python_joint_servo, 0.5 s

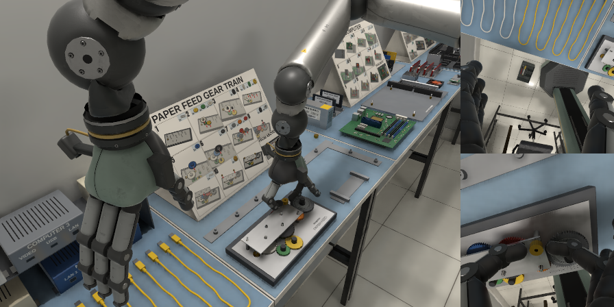R joints 101 19 -119 110 -63 2 -65, 450 -69 856, 0 0 -100, -44 -90 0, 22, tips 0 -21 129, 23 92 137, 0 18 131, -23 89 140. L joints -18 145 18 113 -56 42 -125, 474 341 1120, 0 0 -100, 0 -100 0, 126, tips 0 76 145, 23 -74 147, 0 -74 147, -23 -74 147. Torso joints 727. Base. Camera 233 533 1426, 44 -71 -55, -87 -49 -5
right.servo_j([1.771, 0.324, -2.070, 1.919, -1.098, 0.038, -1.134])
right.gripper.move(0.022)
right.move_thumb(0.000, -0.021, 0.129)
right.move_index(0.023, 0.092, 0.137)
right.move_middle(0.000, 0.018, 0.131)
right.move_ring(-0.023, 0.089, 0.140)
left.servo_j([-0.316, 2.532, 0.321, 1.972, -0.973, 0.733, -2.180])
left.gripper.move(0.126)
left.move_thumb(0.000, 0.076, 0.145)
left.move_index(0.023, -0.074, 0.147)
left.move_middle(0.000, -0.074, 0.147)
left.move_ring(-0.023, -0.074, 0.147)
torso.move(0.727)
base.move(0.000, 0.000, 0.000)

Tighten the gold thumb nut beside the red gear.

right.servo_j([1.830, 0.287, -2.151, 1.925, -1.017, 0.065, -1.706])
right.move_index(0.023, 0.101, 0.130)
right.move_ring(-0.023, 0.102, 0.129)
left.servo_j([-0.317, 2.531, 0.321, 1.973, -0.971, 0.730, -2.180])
torso.move(0.728)
